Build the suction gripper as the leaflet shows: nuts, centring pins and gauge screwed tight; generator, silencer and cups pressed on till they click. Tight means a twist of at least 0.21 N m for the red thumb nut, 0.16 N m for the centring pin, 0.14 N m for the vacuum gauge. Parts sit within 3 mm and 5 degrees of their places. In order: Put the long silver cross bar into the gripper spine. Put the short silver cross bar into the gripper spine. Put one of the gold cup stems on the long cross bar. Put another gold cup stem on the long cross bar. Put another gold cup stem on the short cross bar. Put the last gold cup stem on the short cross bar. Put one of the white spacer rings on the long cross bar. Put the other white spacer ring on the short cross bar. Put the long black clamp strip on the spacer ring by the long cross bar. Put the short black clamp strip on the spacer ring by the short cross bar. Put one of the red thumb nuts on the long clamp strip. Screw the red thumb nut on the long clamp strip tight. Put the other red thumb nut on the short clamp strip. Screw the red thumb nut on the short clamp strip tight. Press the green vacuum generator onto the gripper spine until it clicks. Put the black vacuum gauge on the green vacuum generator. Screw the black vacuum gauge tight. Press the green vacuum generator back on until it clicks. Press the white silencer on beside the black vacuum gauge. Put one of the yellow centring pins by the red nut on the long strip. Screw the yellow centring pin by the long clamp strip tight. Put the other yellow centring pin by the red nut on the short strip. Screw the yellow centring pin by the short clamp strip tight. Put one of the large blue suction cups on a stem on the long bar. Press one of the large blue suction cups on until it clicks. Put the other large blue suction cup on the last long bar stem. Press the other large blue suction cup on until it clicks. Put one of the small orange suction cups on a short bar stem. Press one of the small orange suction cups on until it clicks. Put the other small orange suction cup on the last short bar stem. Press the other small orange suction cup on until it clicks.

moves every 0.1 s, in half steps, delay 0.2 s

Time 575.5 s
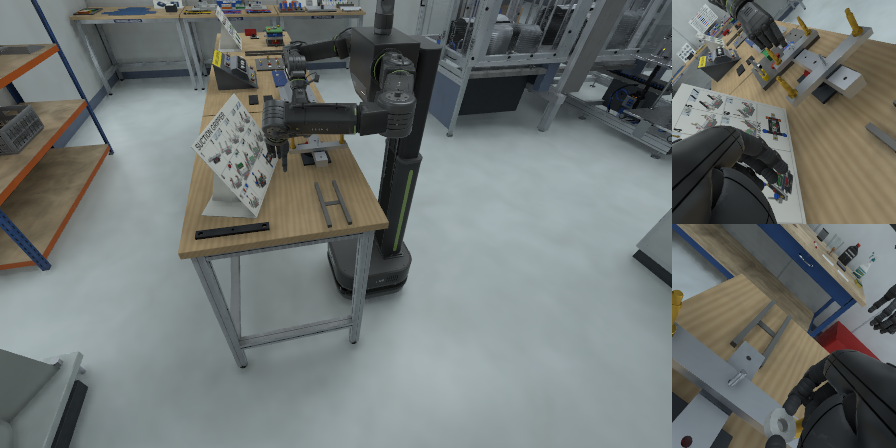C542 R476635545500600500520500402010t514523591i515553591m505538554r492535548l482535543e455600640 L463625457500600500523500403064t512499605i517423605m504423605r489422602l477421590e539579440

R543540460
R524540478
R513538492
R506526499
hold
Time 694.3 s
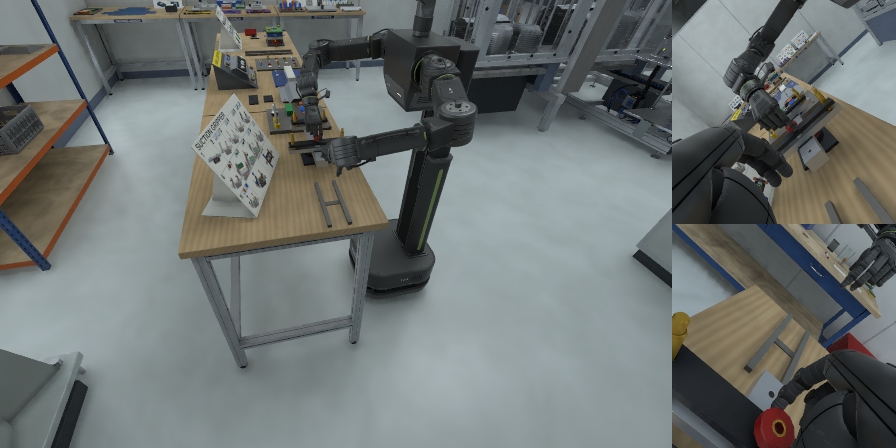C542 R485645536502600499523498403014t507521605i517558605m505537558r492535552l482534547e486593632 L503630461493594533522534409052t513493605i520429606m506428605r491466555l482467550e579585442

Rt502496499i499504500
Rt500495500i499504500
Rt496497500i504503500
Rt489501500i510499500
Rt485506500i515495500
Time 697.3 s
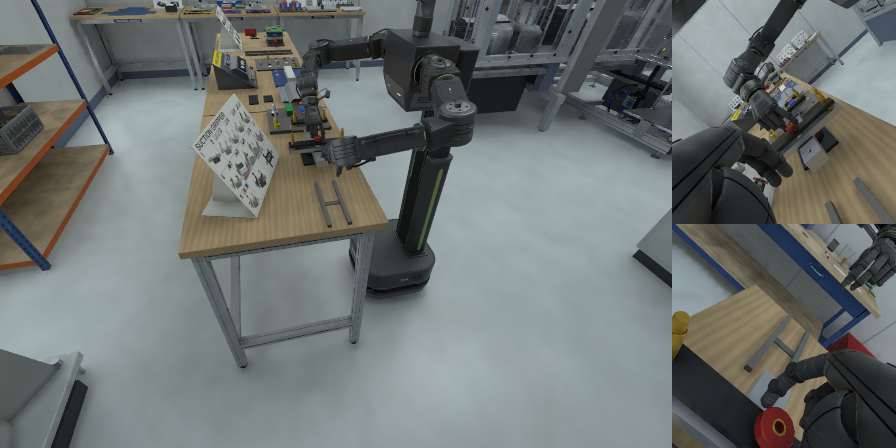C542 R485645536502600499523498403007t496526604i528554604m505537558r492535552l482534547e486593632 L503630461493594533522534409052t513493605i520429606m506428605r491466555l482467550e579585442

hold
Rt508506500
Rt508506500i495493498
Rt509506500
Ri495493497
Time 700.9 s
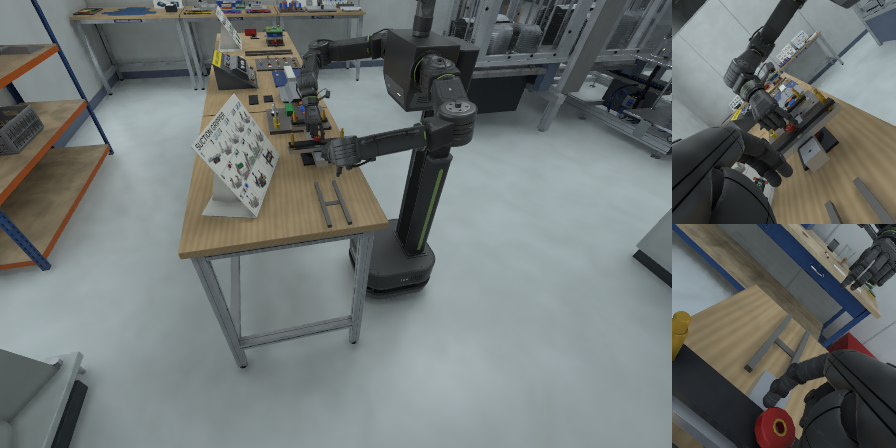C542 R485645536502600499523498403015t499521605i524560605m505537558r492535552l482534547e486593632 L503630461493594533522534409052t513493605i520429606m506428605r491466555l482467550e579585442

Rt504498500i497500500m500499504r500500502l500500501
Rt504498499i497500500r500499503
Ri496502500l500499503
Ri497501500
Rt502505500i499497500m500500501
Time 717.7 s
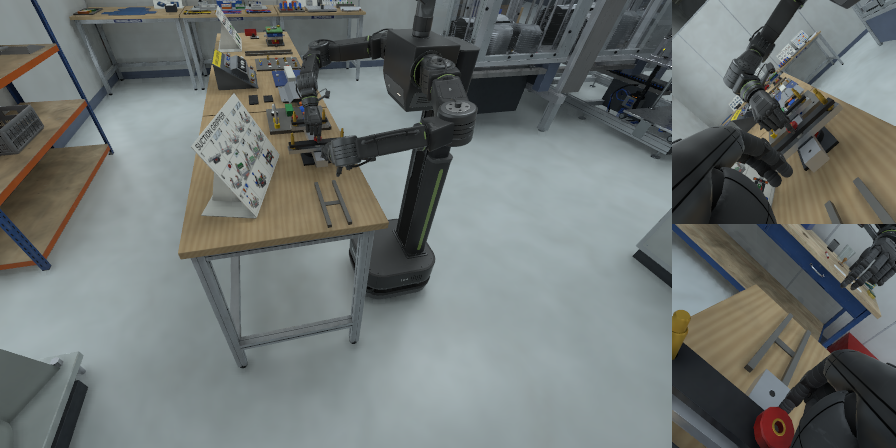C542 R485645536502600499523498403022t514516604i512564605m505537558r492534553l482534548e486593632 L503630461492594533522534409052t513493605i520429606m506428605r491466555l482467550e579585442

Rt486509500i512492500
Rt495510499i504491499
Rt504511499i497490498
Rt509511499i494489497
Rt509506500
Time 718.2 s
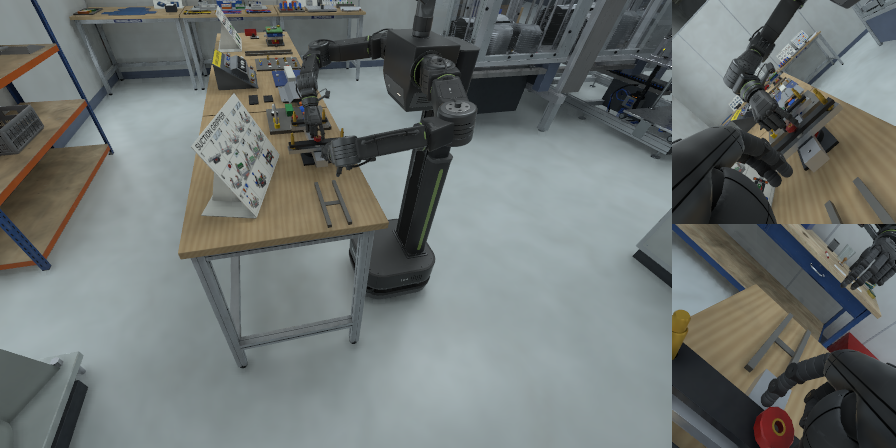C542 R485645536502600499523499403008t495525604i529555605m505537558r492534553l482534548e486593632 L503630461493594533522534409052t513493605i520429606m506428605r491466555l482467550e579585442

Rt509505500i495493498
Rt509504500i494494498
Rt510504499i492494498
Rt512504498i492494497
Rt513505498i492494498
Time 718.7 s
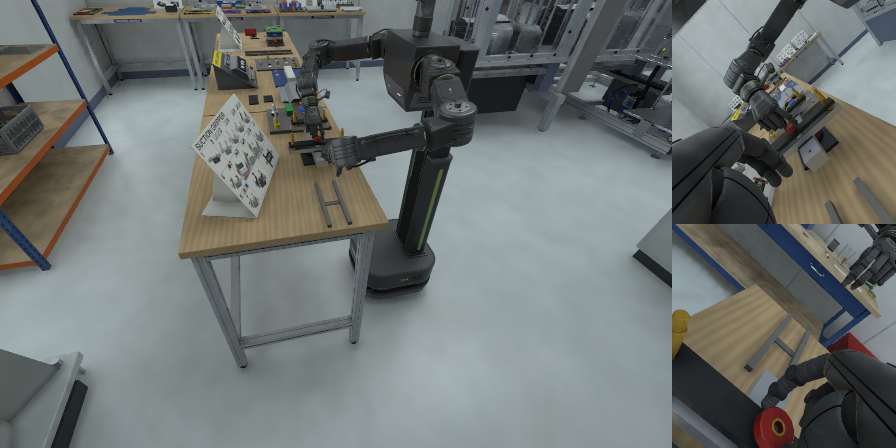C542 R485645536502600499523499403007t499526604i526555605m505537558r492534553l482534548e486593632 L503630461493594533522534409052t513493605i520429606m506428605r491466555l482467550e579585442

Rt513507498i492492498
Rt512509498i493491498
hold
Rt505499500i497501500
Rt503496500i499504500
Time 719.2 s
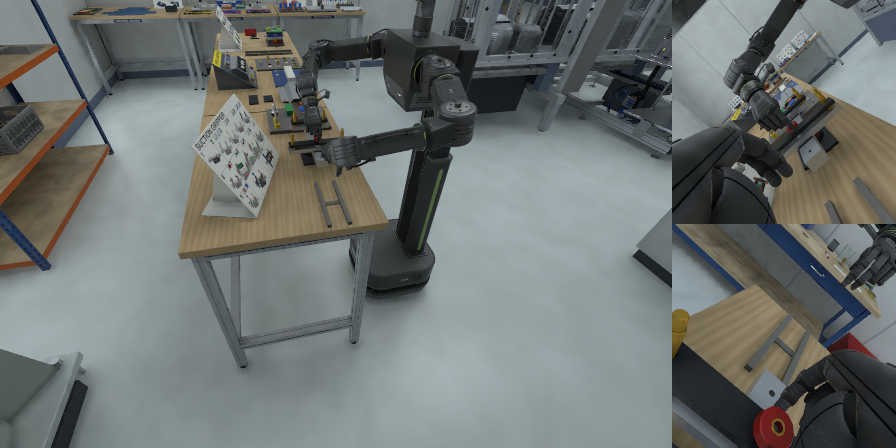C542 R485645536502600499523498403015t511521604i514559605m505537558r492534553l482534548e486594632 L502630461493594533522534409052t513493605i520429606m506428605r491466555l482467550e579585442

Rt502495500i499505500
Rt497496499i504503499
Rt489500500i511500500
Rt482505500i516495500
Rt483508500i514492500
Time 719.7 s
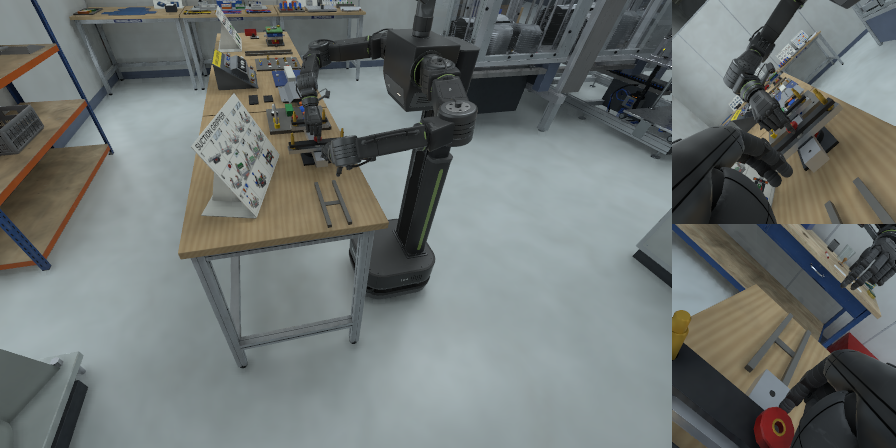C542 R485645536502600499523499403022t512516604i514564605m505537558r492534553l482534548e486593632 L503630461492594533522534409052t513493605i520429606m506428605r491466555l482467550e579585442

Rt491509500i507491500
Rt502511500i500490499
Rt508512499i495489498
Rt510508500i494491498
Ri494493498
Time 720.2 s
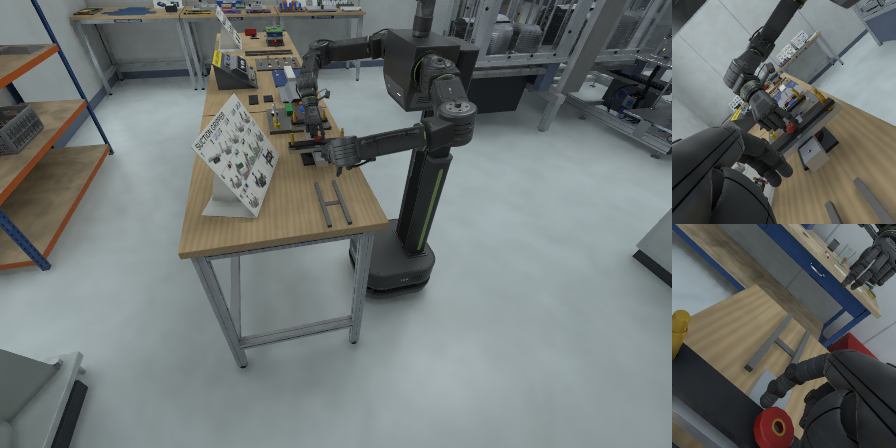C542 R485645536502600499523499403006t497526605i529553605m505537558r492534553l482534548e486593632 L503630461493594533522534409052t513493605i520429606m506428605r491466555l482467550e579585442

Rt509504500
Rt510504499i494494497
Rt511505498i493494497
Rt512505498i492494497
Rt512507498i491493498
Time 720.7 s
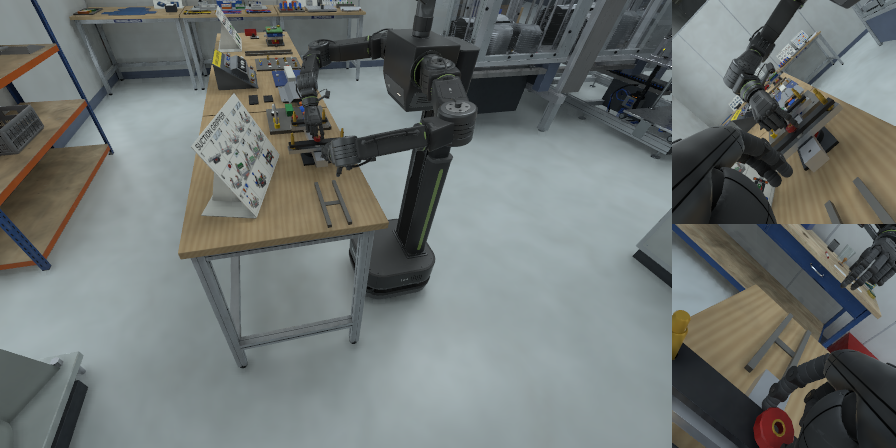C542 R485645536502600499523499403009t501525604i525555605m505537558r492534553l482534548e486594632 L503630461493594533522534409052t513493605i520429606m506428605r491466555l482467550e579585442

Rt512508498i492492498
Rt510509497i494491498
Rt506499500i496501500
Rt503497500i498503500
Rt502495500i499505500
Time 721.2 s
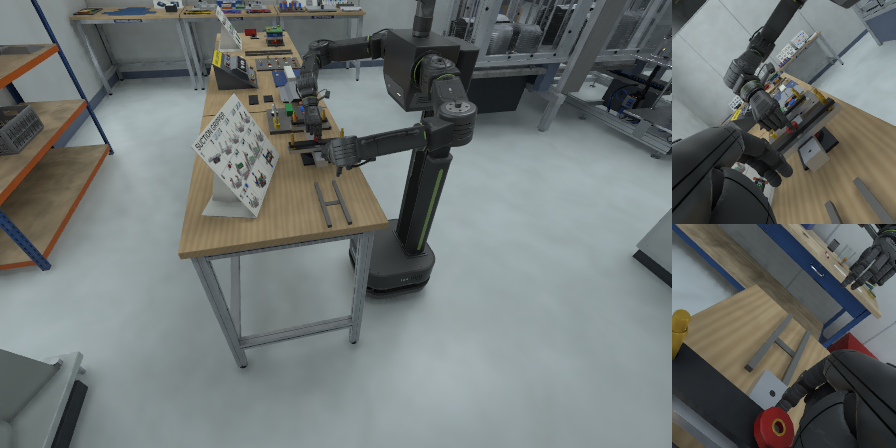C542 R485645536502600499524498403015t512520604i513559605m505537558r492534553l482534548e486594632 L503630461493594533522534409052t513493605i520429606m506428605r491466555l482467550e579585442

Rt499496499i501504499
Rt492498499i508501499
Rt484503500i514497500
Rt482508500i517493500
Rt488509500i511492500
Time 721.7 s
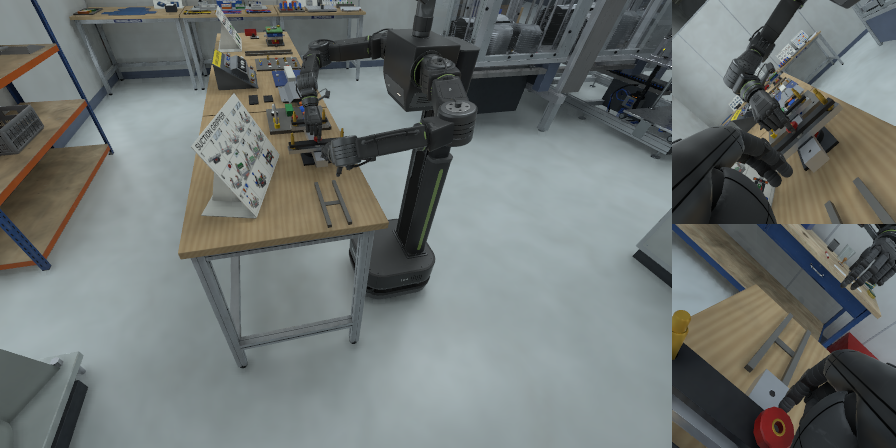C542 R485645536502600499523499403022t510515604i516564605m505537558r492534553l482534548e486593632 L503630461493594533522534409052t513493605i520429606m506428605r491466555l482467550e579585442

Rt497510500i503491500
Rt505511500i495489499
Rt508511500i493489498
Rt509506500i495492498
Ri495493498
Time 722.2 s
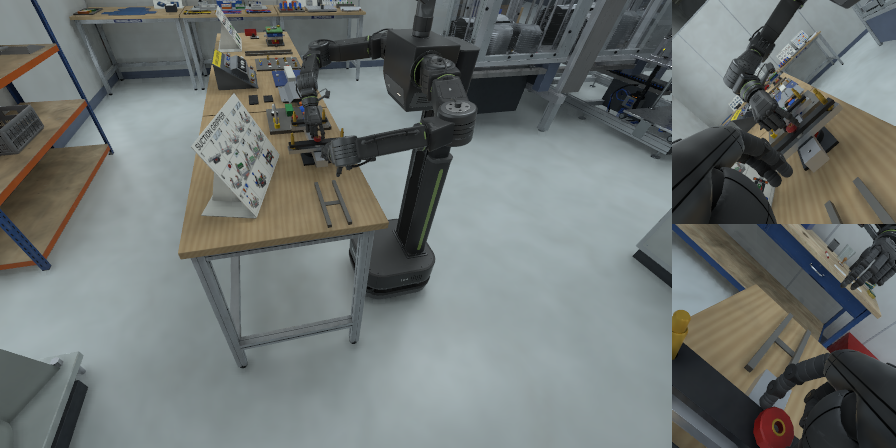C542 R485645536502600499523499403005t497527604i528553605m505537558r492534553l482534548e486593632 L503630461493594533522534409052t513493605i520429606m506428605r491466555l482467550e579585442

Rt510504499i494494497
Rt510504498i492494497
Rt512505498i492494497
Rt512506498i492493498
Rt512507498i492492498
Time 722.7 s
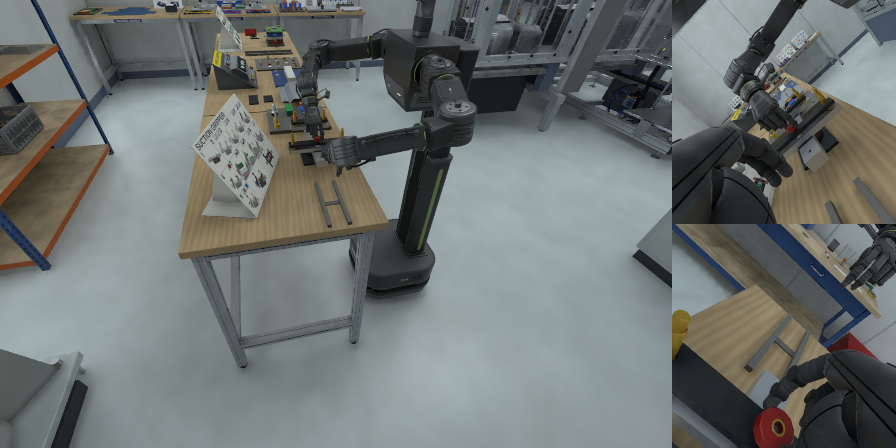C542 R485645536502600499524499403010t502524604i523556605m505537558r492534553l482534548e486594632 L503630461493594533522534409052t513493605i520429606m506428605r491466555l482467550e579585442

Rt511509498i493492498
Rt509510497
Rt504498500i497502500
Rt502495500i499505500
Rt500495500
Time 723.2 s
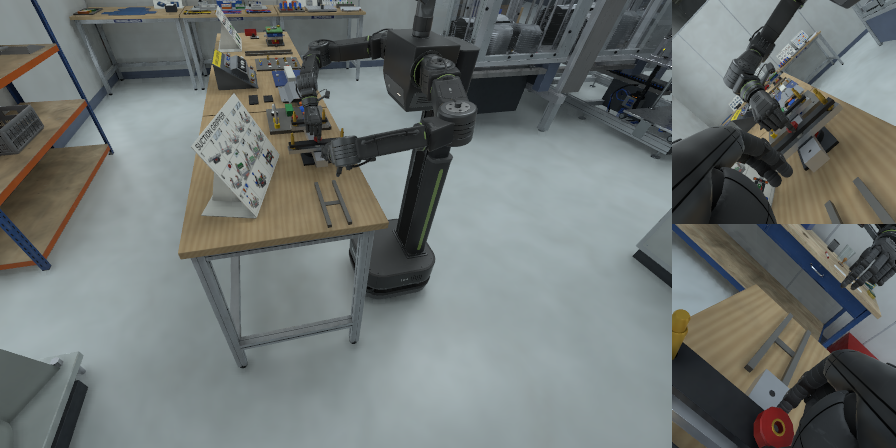C542 R485645536502600499523498403015t513520604i512559605m505537558r492534553l482534548e486594632 L503630461493594533522534409052t513493605i520429606m506428605r491466555l482467550e579585442

Rt495497500i505503500
Rt487501500i512499500
Rt482506500i517494500
Rt484508499i514492499
Rt493510499i506491499
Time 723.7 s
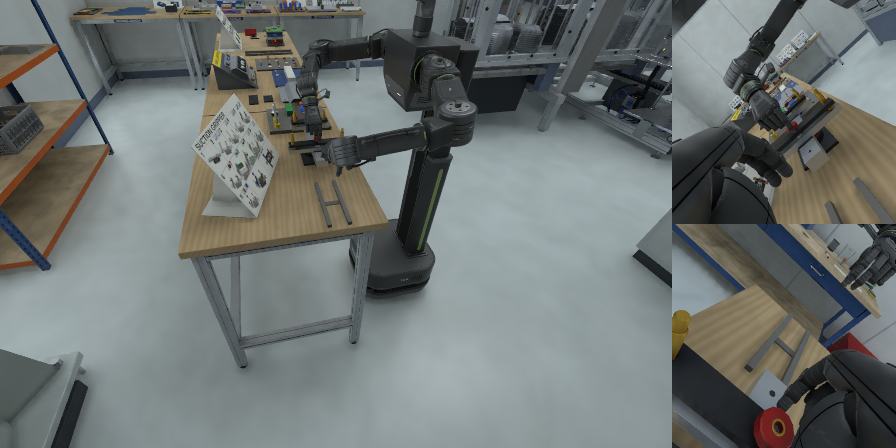C542 R485645536502600499523499403021t506516605i520563606m505537558r492534553l482534548e486593632 L503630461493594533522534409052t513493605i520429606m506428605r491466555l482467550e579585442

Rt503511500i498490499
Rt509512500i494489498
Rt510507500i494492498
hold
Rt509504499i494494498
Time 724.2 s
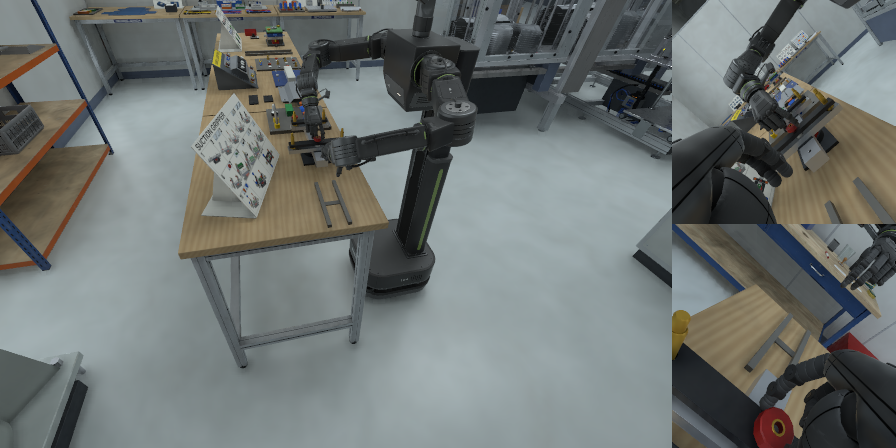C542 R485645536502600499523499403005t497528604i528553605m505537558r492534553l482534548e486593632 L503630461493594533522534409052t513493605i520429606m506428605r491466555l482467550e579585442

Rt510504499i493494498
Rt511504498i492494497
Rt512505498i492494497
Rt512507498i492493498
Rt511508498i493492498
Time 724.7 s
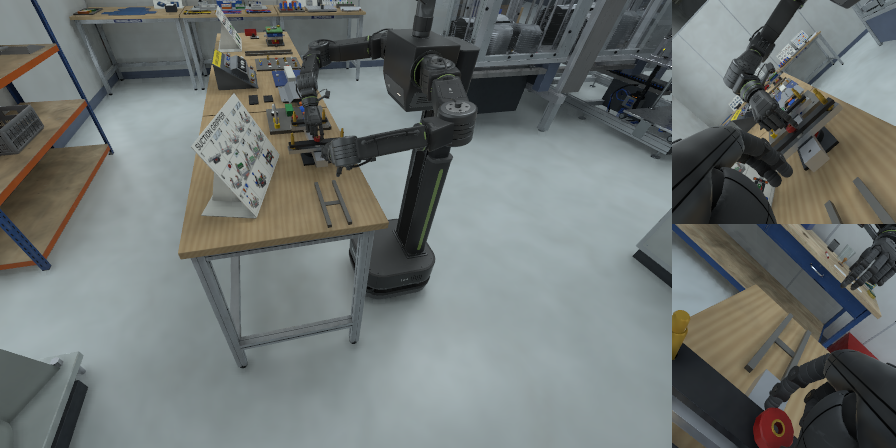C542 R485645536502600499524498403011t503523604i522557605m505537558r492534553l482534548e486594632 L503630461493594533522534409052t513493605i520429606m506428605r491466555l482467550e579585442

Rt510509498i495491498
Rt505499500i496501500
Rt503496500i498504500
Rt502495500i499505500
Rt497496500i502504500
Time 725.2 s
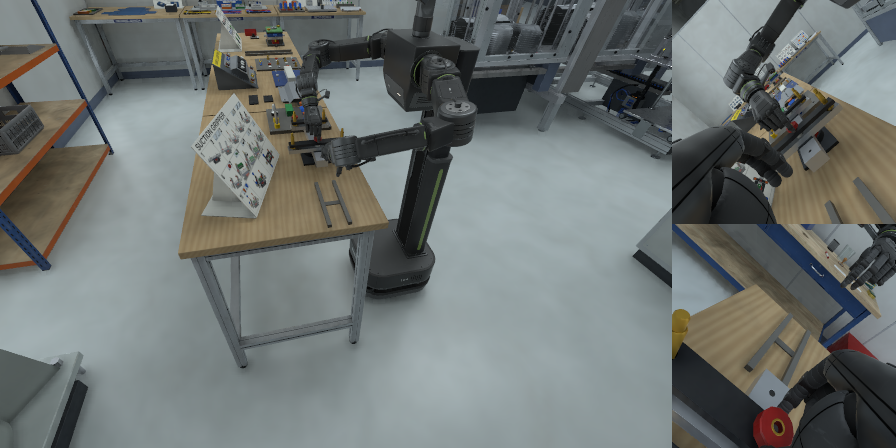C542 R485645536502600499523498403016t513520604i512560605m505537558r492534553l482534548e486594632 L503630461493594533522534409052t513493605i520429606m506428605r491466555l482467550e579585442

Rt490499500i509501500
Rt483504500i515496500
Rt483508500i516492500
Rt489509499i509491499
Rt499511499i501490499
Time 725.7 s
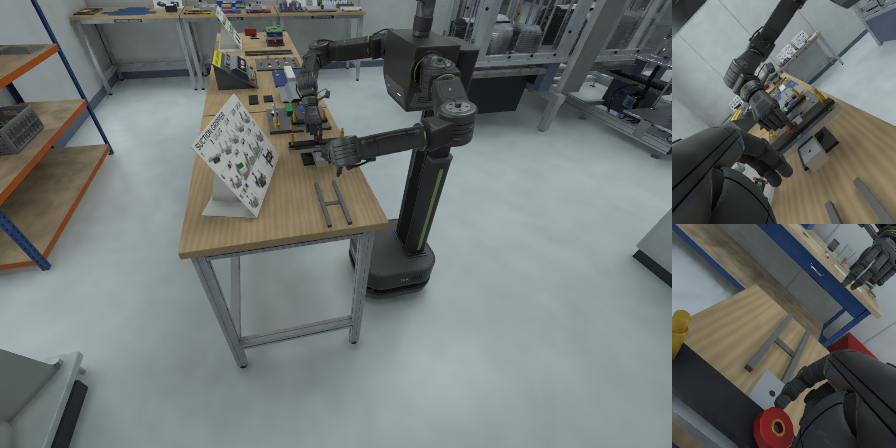C542 R485645536502600499523499403020t502517605i523562605m505537558r492534553l482534548e486593632 L503630461493594533522534409052t513493605i520429606m506428605r491466555l482467550e579585442

Rt507512499i495489498
Rt509511499i494489498
Rt509505500i495492498
Rt509504500i494493498
Rt510504500i493494498
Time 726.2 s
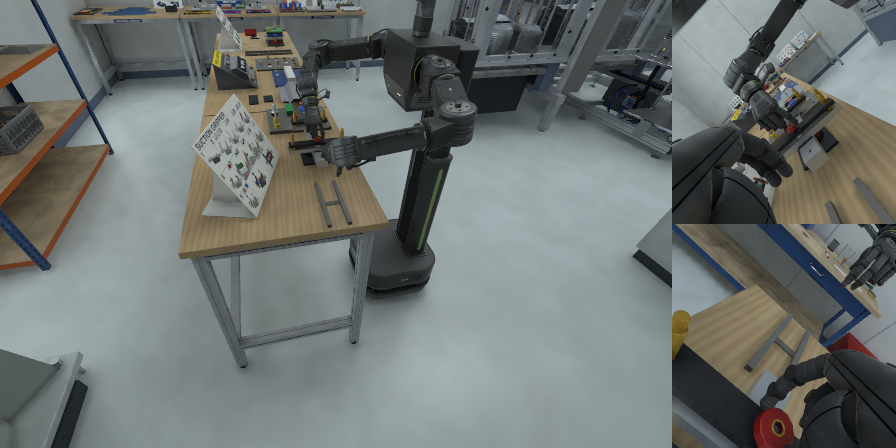C542 R485645536502600499523499403004t497528604i528553605m505537558r492534553l482534548e486593632 L503630461493594533522534409052t513493605i520429606m506428605r491466555l482467550e579585442

Rt511504499i492494497
Rt512505498i492494497
R502500504t513506498i492493497
Rt512507498i492492498
Rt511509498i494491498
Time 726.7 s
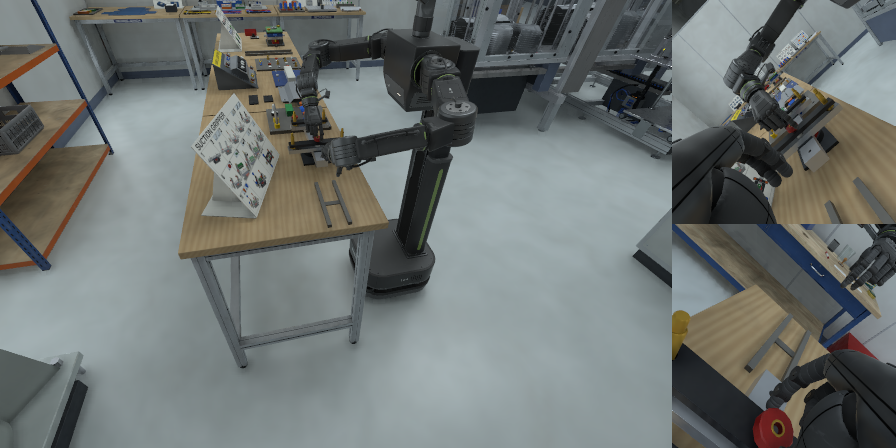C542 R485645536502600499524499403012t504523604i521558605m505537558r492534553l482534548e486594632 L503630461493594533522534409052t513493605i520429606m506428605r491466555l482467550e579585442

hold
Rt504497500i498502500
Rt503494500i499505500
Rt500494500
Rt493497500i506502500
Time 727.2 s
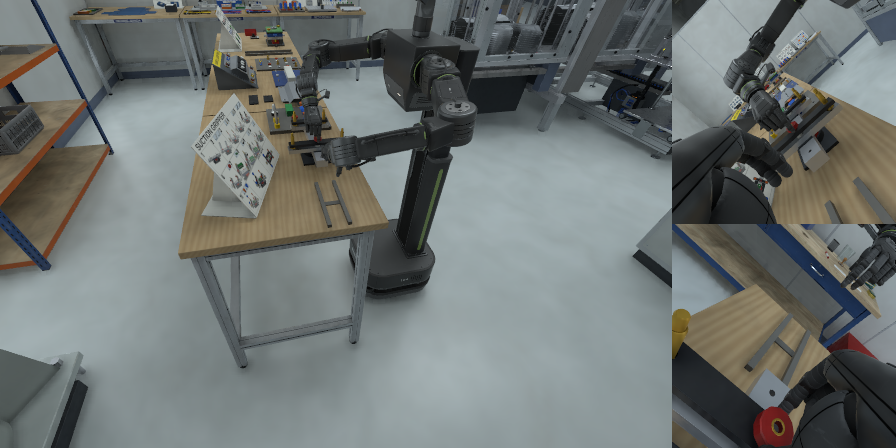C542 R485645536502600499523498403017t513520604i512561605m505537558r492534553l482534548e486594632 L503630461493594533522534409052t513493605i520429606m506428605r491466555l482467550e579585442

Rt485502500i513498500
Rt482507500i517493500
Rt486509500i512492500
Rt496510499i505491499
Rt504511499i497490498
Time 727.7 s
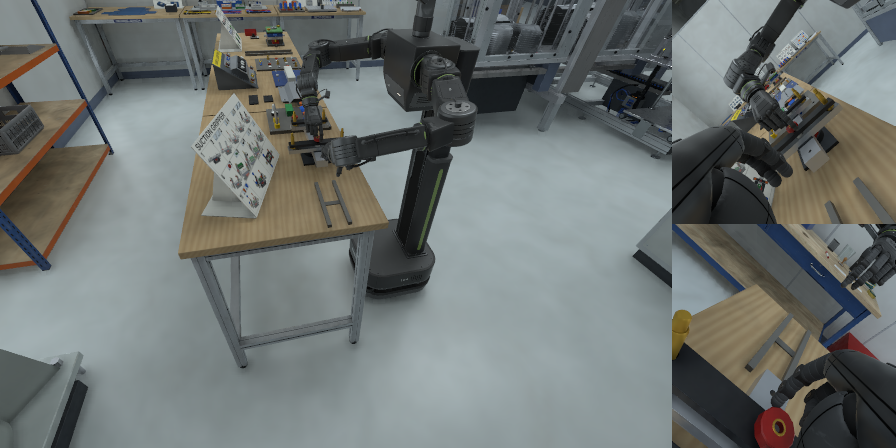C542 R485645536502600499523499403017t498519605i527560606m505537558r492534553l482534548e486594632 L503630461493594533522534409052t513493605i520429606m506428605r491466555l482467550e579585442

Rt509512499i494489497
Rt509506500i494492498
hold
Rt510504500i494494498
Rt511504499i493494498
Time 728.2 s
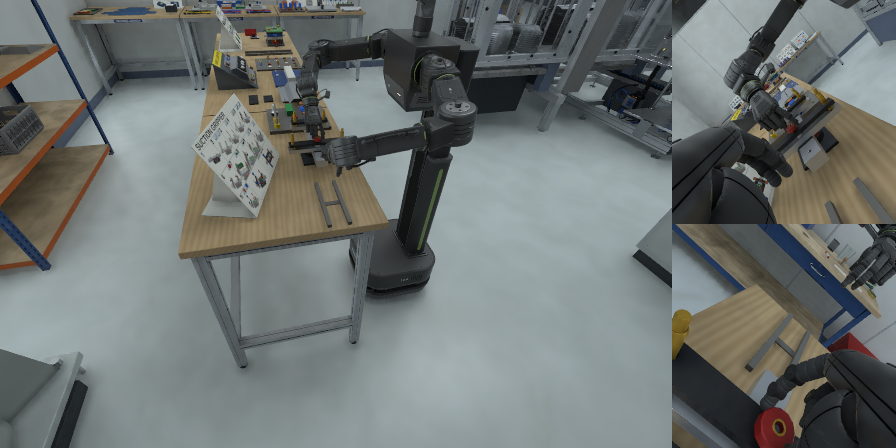C542 R485645536502600499523499403005t498527604i528553605m505537558r492534553l482534548e486594632 L503630461493594533522534409052t513493605i520429606m506428605r491466555l482467550e579585442

Rt512505498i492494497
Rt512506498i491493498
Rt512507497i492492497
Rt511508497i493491497
Rt509510497
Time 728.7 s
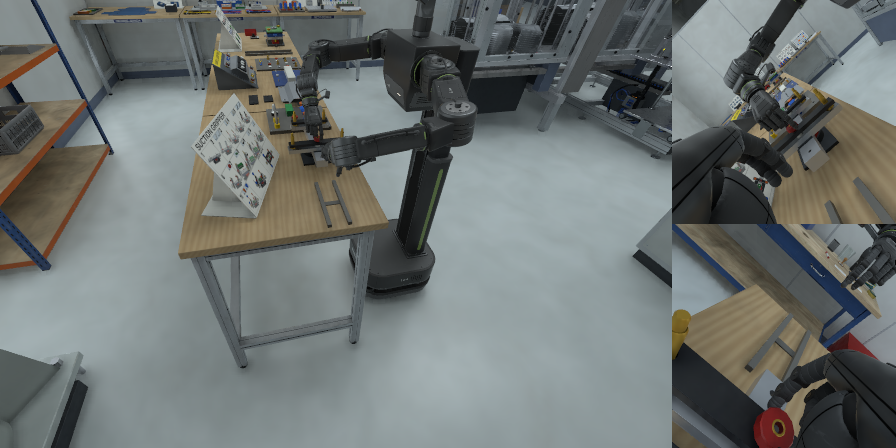C542 R485645536502600499524499403013t506522604i519558605m505537558r492534553l482534548e486594632 L503630461493594533522534409052t513493605i520429606m506428605r491466555l482467550e579585442

Rt504499500i497501500
Rt502496500i498504500
Rt501495500i499505500
Rt496496500i503503500
Rt489500500i511500500
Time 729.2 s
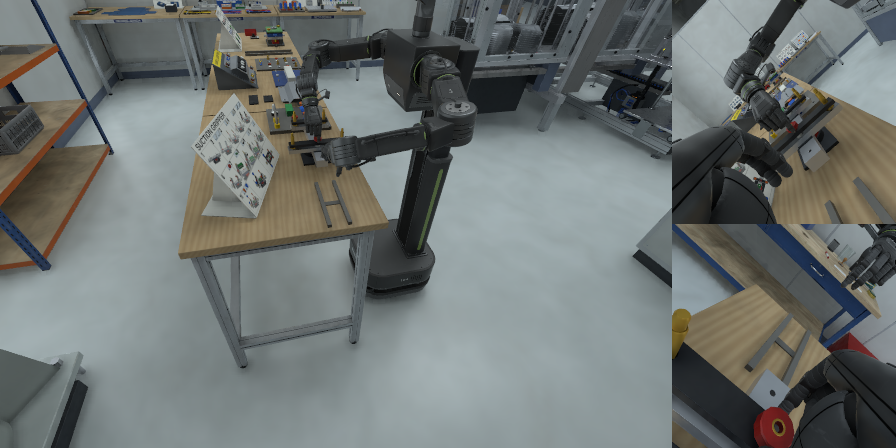C542 R485645536502600499523498403019t514518604i512562605m505537558r492534553l482534548e486594632 L503630461493594533522534409052t513493605i520429606m506428605r491466555l482467550e579585442

Rt483505500i517495500
Rt483508500i515492500
Rt491509500i507491500
Rt501511500i499490499
Rt508512499i494489498
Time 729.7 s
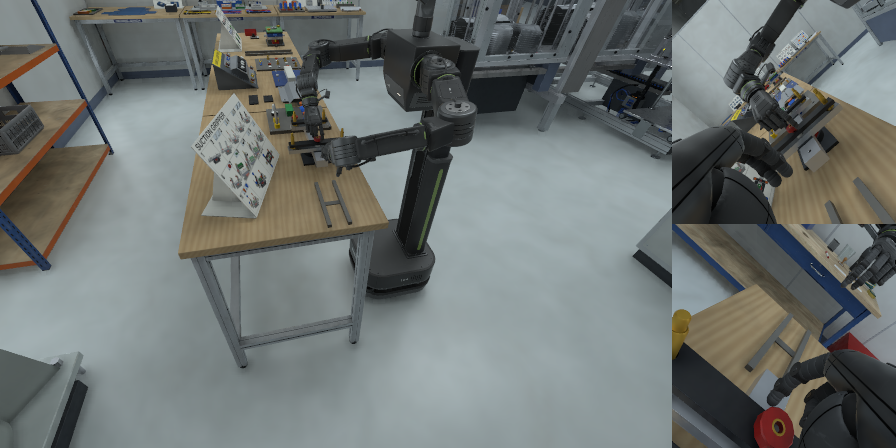C542 R485645536502600499523499403015t495520604i529558605m505537558r492534553l482534548e486594632 L503630461493594533522534409052t513493605i520429606m506428605r491466555l482467550e579585442

Rt510508500
Rt509505500i495493498
Rt509504500i494493498
Rt510504499i493494497
Rt511504498i492494497
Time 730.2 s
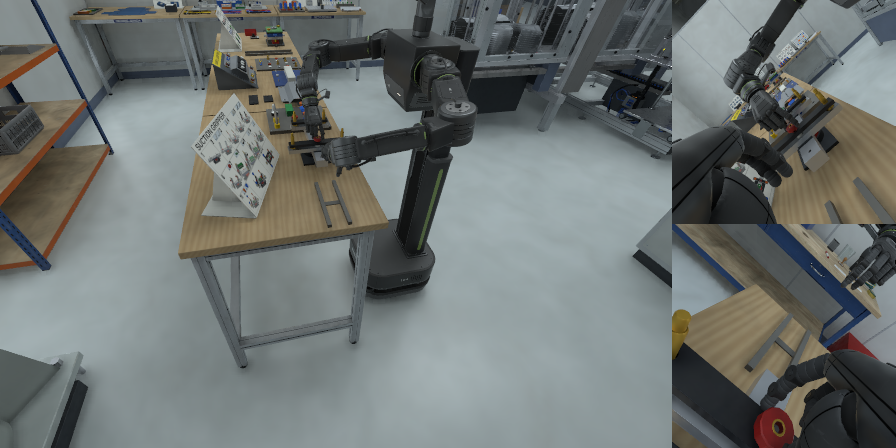C542 R485645536502600499523499403006t498527604i527554605m505537558r492534553l482534548e486594632 L503631461493594533522534409052t513493605i520429606m506428605r491466555l482467550e579585442

Rt512505498i492494497
Rt513506498i492493498
Rt512508498i493491498
Rt511509498i495491498
Rt506499500i496500500
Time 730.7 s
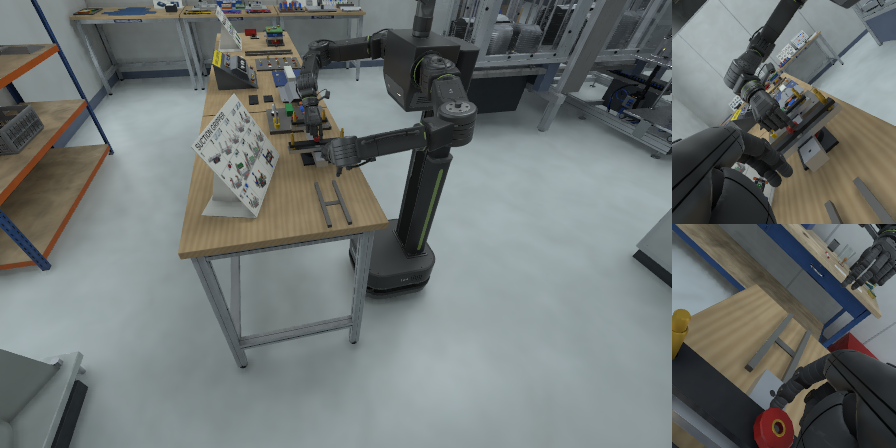C542 R485646536502600499524498403014t507521604i517559605m505537558r492534553l482534548e486594632 L503631461493594533522534409052t513493605i520429606m506428605r491466555l482467550e579585442

Rt504497500i498502500
Rt502494500i499505500
Rt499496500i501504500
Rt491498500i508501500
Rt484503500i514496500
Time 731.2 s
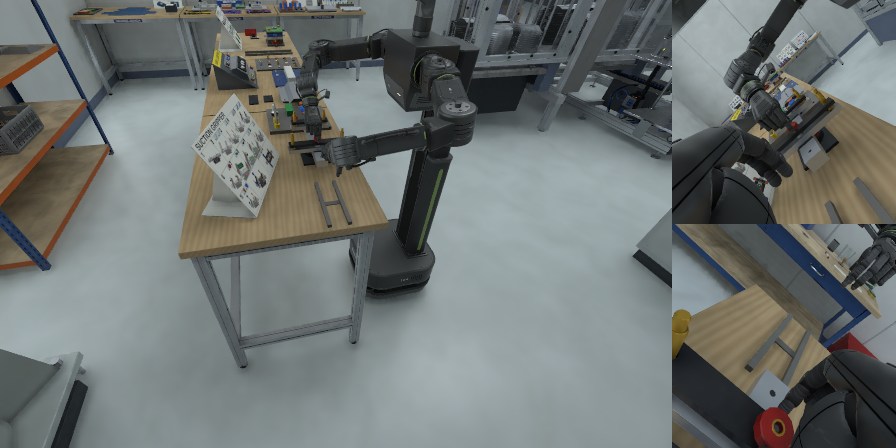C542 R485645536502600499523499403021t514517604i512563605m505537558r492534553l482534548e486594632 L503630461492594533522534409052t513493605i520429606m506428605r491466555l482467550e579585442

Rt482508500i517492500
Rt488509499i511492499
Rt497510499i502491499
Rt505511499i495490498
Rt508511500i493489498
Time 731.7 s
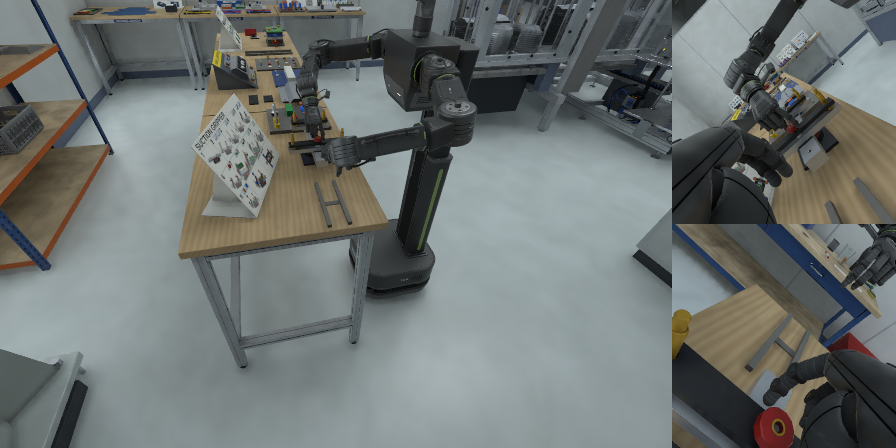C542 R485645536502600499523499403012t495522604i530557605m505537558r492534553l482534548e486594632 L503630461493594533522534409052t513493605i520429606m506428605r491466555l482467550e579585442

Rt509506500i495492498
Rt509505500i495493498
Rt510505499i494494498
Rt511504499i493494498
Rt512505498i492494497
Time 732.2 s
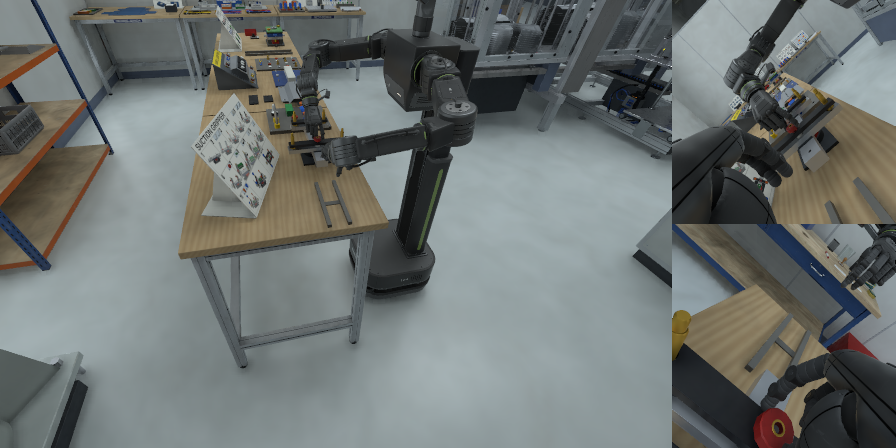C542 R485645536502600499523499403006t499527604i527554605m505537558r492534553l482534548e486594632 L503630461493594533522534409052t513493605i520429606m506428605r491466555l482467550e579585442

Rt512506498i491493497
Rt512507498i492492497
Rt511509498i493491498
Rt509510497
Rt505498500i497502500
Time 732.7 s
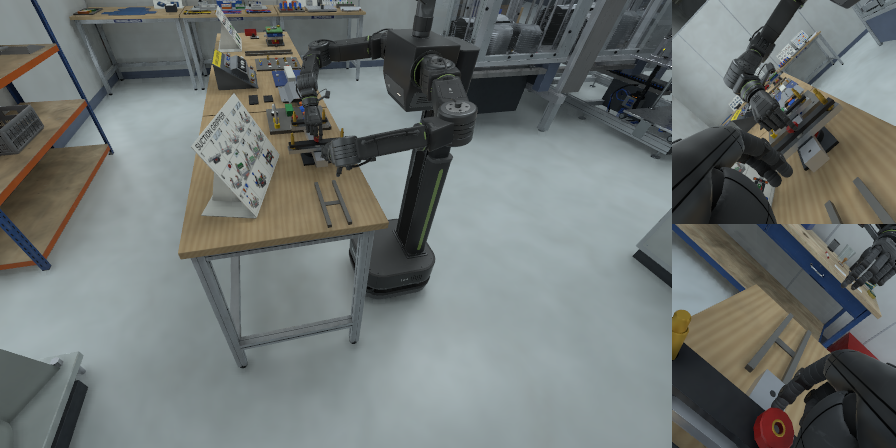C542 R485645536502600499523498403015t508521604i516559605m505537558r492534553l482534548e486594632 L503630461493594533522534409052t513493605i520429606m506428605r491466555l482467550e579585442

Rt503495500i499504500
Rt501495500i499504500
Rt495497500i505503500
Rt487501500i512499500
Rt482506500i517494500
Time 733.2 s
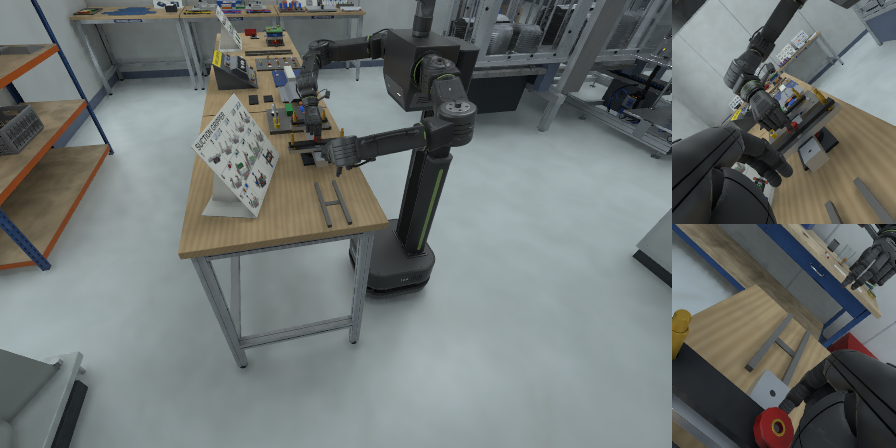C542 R485645536502600499523499403021t514516604i512563605m505537558r492534553l482534548e486594632 L503630461492594533522534409052t513493605i520429606m506428605r491466555l482467550e579585442

Rt484508500i514492500
Rt493509499i506491499
Rt503511499i498490498
Rt509512499i494489497
Rt510507500
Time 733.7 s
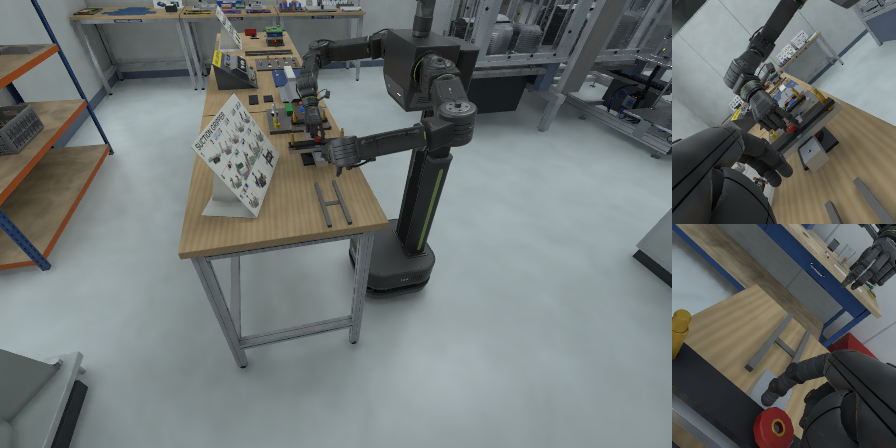C542 R485645536502600499523499403009t495524604i529555605m505537558r492534553l482534548e486594632 L503630461493594533522534409052t513493605i520429606m506428605r491466555l482467550e579585442

Ri495493498
Rt509504500i494494498
Rt510504499i493494498
Rt511504499i492494498
Rt512505498i491494498
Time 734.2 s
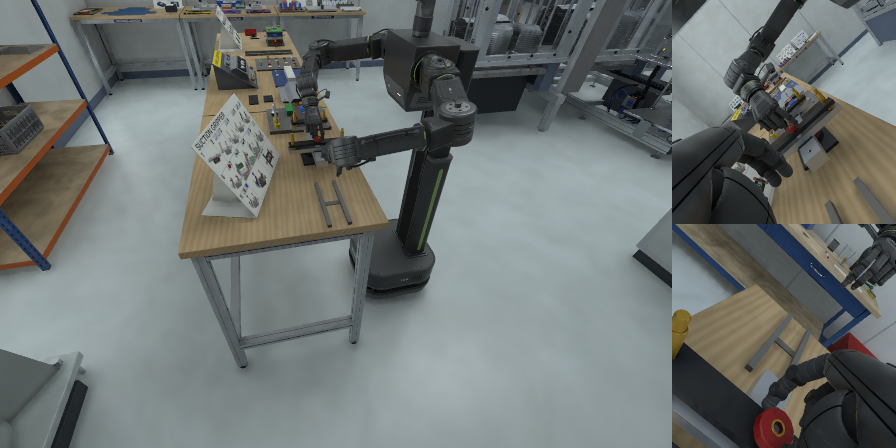C542 R485645536502600499523499403008t500525604i525555605m505537558r492534553l482534548e486594632 L503630461493594533522534409052t513493605i520429606m506428605r491466555l482467550e579585442

Rt513507498i492493498
Rt512508497i493492497
Rt510510497
Rt505499500i496501500
Rt503496500i498503500
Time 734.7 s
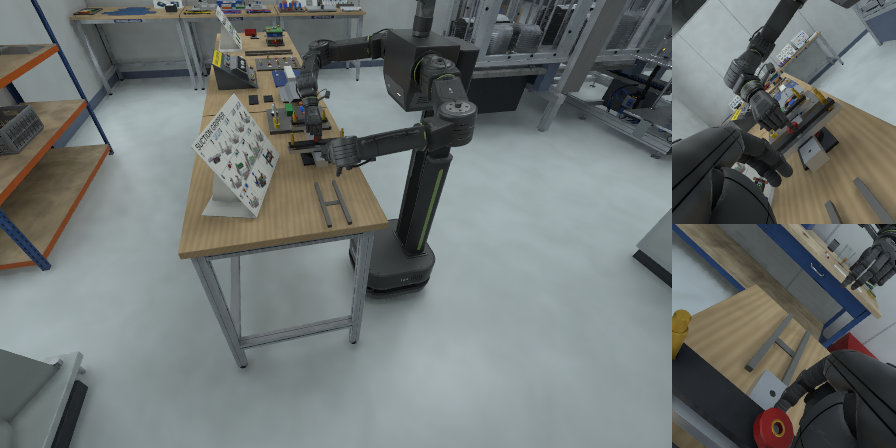C542 R485645536502600499524498403015t511520604i514559605m505537558r492534553l482534548e486594632 L503630461493594533522534409052t513493605i520429606m506428605r491466555l482467550e579585442

Rt502495500i499505500
Rt498496500i502504500
Rt490499500i509501500
Rt483504500i515496500
Rt482508500i516492500
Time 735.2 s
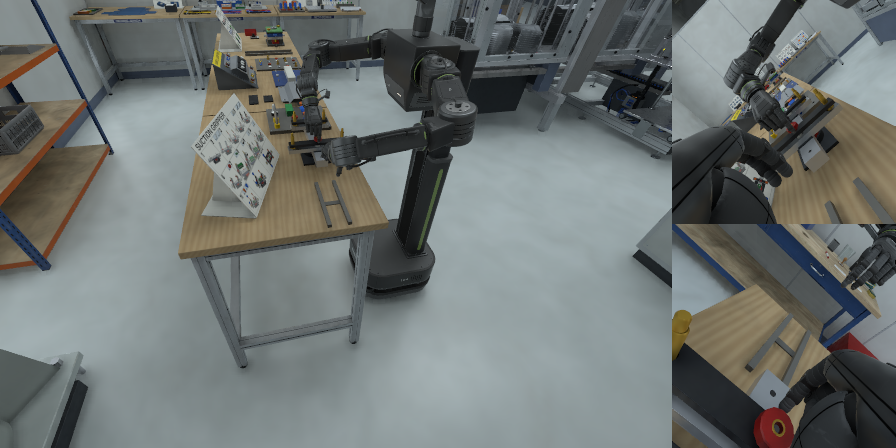C542 R485645536502600499523499403023t511515604i515564605m505537558r492534553l482534548e486594632 L503630461492594533522534409052t513493605i520429606m506428605r491466555l482467550e579585442

Rt489510500i509491500
Rt499511499i501490499
Rt507512499i495489498
Rt509511499i494489497
Rt509505500i495493498
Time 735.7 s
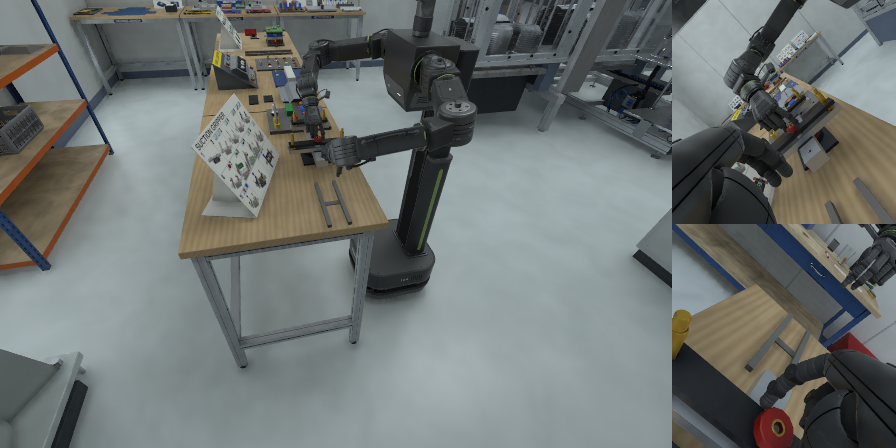C542 R485645536502600499523499403005t497528604i528553605m505537558r492534553l482534548e486594632 L503630461493594533522534409052t513493605i520429606m506428605r491466555l482467550e579585442

Rt509504500i494494498
Rt510503500i493494498
Rt511504499i492494498
Rt512505498i492494497
Rt512506498i492493497
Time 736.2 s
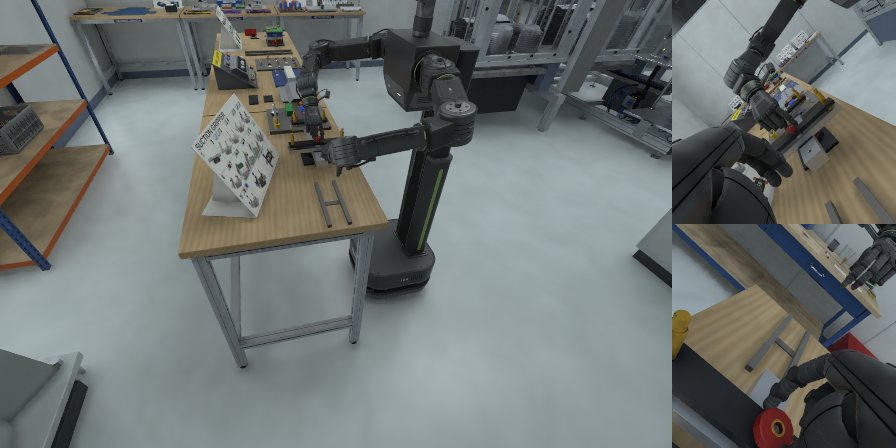C542 R485645536502600499523499403009t501525604i524556605m505537558r492534553l482534548e486594632 L503630461492594533522534409052t513493605i520429606m506428605r491466555l482467550e579585442

Rt512508497i493492497
Rt511509498i495491498
Rt509510497i497490498
Rt504497500i497502500
Rt503495500i498505500
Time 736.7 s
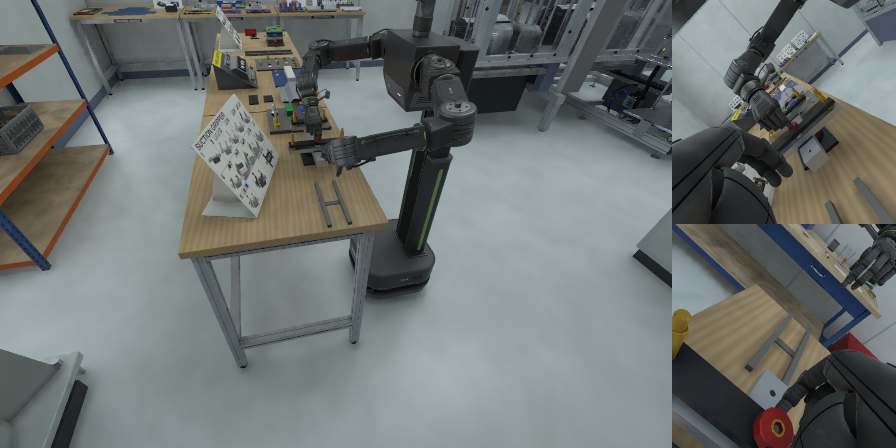C542 R485646536502600499524498403015t512521604i513559605m505537558r492534553l482534548e486594632 L503630461493594533522534409052t513493605i520429606m506428605r491466555l482467550e579585442

Rt500495500i500505500
Rt493497500i506503500
Rt485502500i513498500
R502500501t482507500i517493500
Rt486509500i512491500
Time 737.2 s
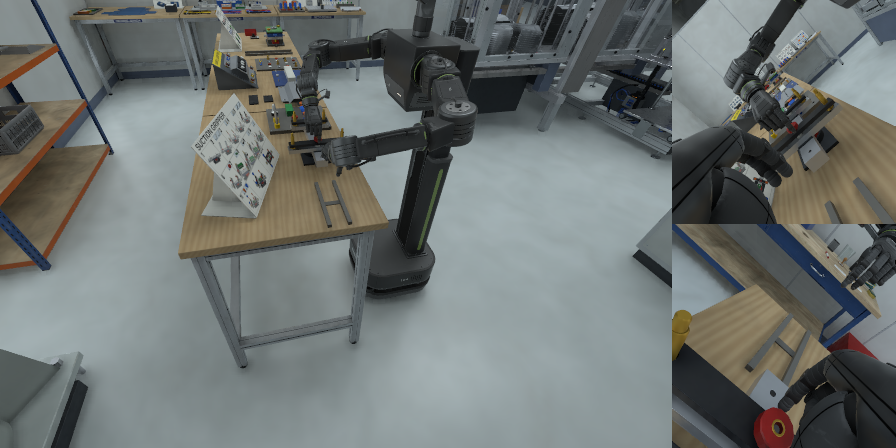C542 R485645536502600499523499403022t507516604i518564605m505537558r492534553l482534548e486594632 L503630461492594533522534409052t513493605i520429606m506428605r491466555l482467550e579585442

Rt496510500i505491499
Rt505511499i497490498
Rt509512499i494489497
Rt509506500i494492498
hold
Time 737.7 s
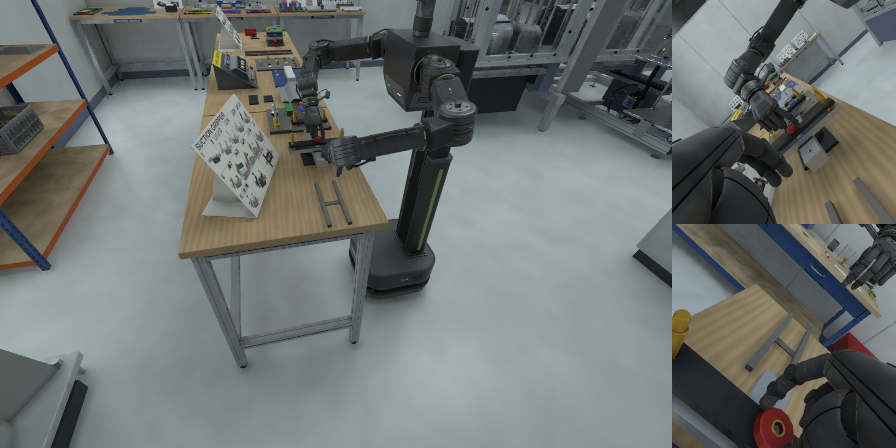C542 R485646536502600499523499403005t497528604i528553605m505537558r492534553l482534548e486594632 L503630461493594533522534409052t513493605i520429606m506428605r491466555l482467550e579585442

Rt510504499i494494498
Rt511504499i493494498
Rt512505498i492495497
Rt512506498i491494497
Rt513507498i492493498
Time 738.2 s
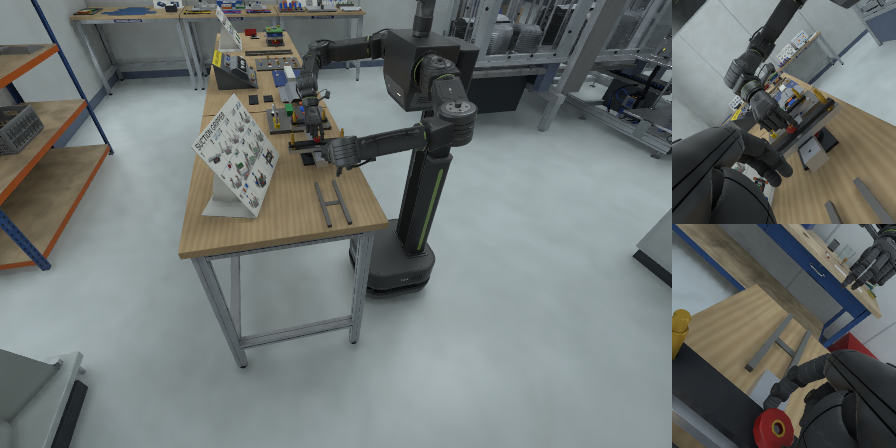C542 R485646536502600499524498403010t502524604i523556605m505537558r492534553l482534548e486594632 L503630461493594533522534409052t513493605i520429606m506428605r491466555l482467550e579585442

Rt512508498i493492498
Rt511509498
Rt507498500i496502500
Rt506495500i497505500
Rt505495500i498505500
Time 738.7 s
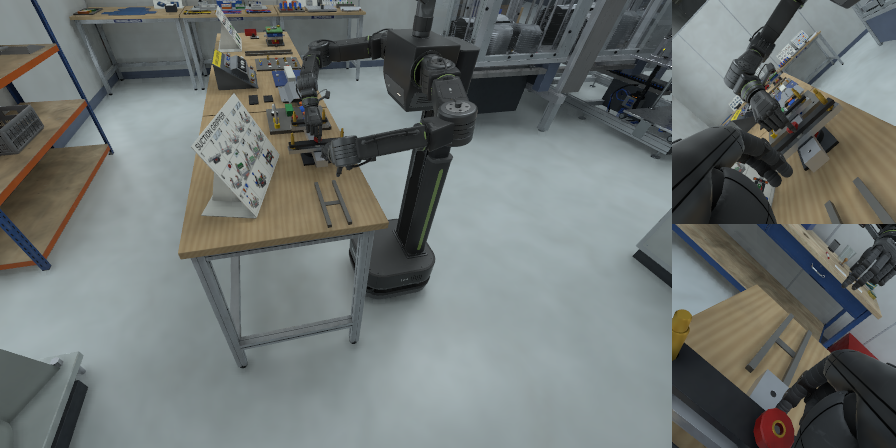C542 R485646536502600499524498403016t509520604i513559605m505537558r492534553l482534548e486594632 L503630461492594533522534409052t513493605i520429606m506428605r491466555l482467550e579585442

Rt498497500i503503500
Rt489500500i511500500
Rt483505500i517495500
Rt483508500i515492500
Rt491510500i507491500
